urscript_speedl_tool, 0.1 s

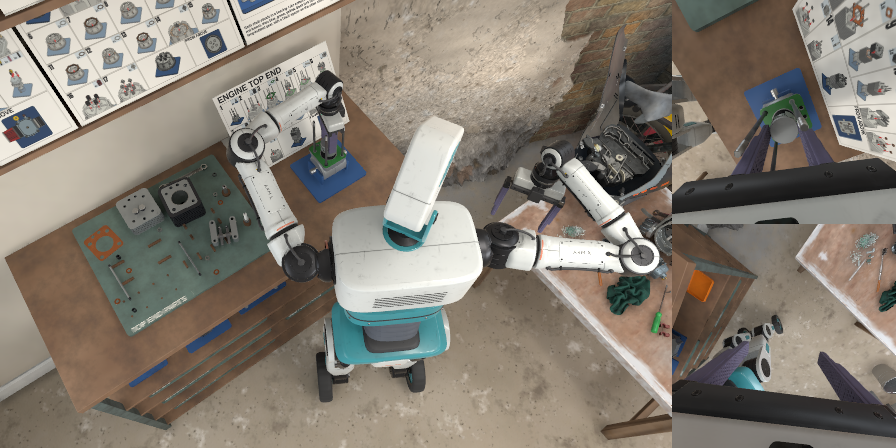R 549 1286 669, -8 98 -19, 91 0 -41, 128. L 1 1300 940, 0 100 0, -36 0 93, 50. Base. Camera 1465, 2 89 45, 100 -2 0

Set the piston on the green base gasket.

speedl(in_tool([0.000, 0.000, 0.000, 0.00, 0.00, 0.00]), a=5) # right
rq_move(0) # right
speedl(in_tool([0.000, -0.001, 0.023, 0.00, 0.00, 0.00]), a=5) # left
rq_move(174) # left
set_base([0.000, 0.000, 0.00])
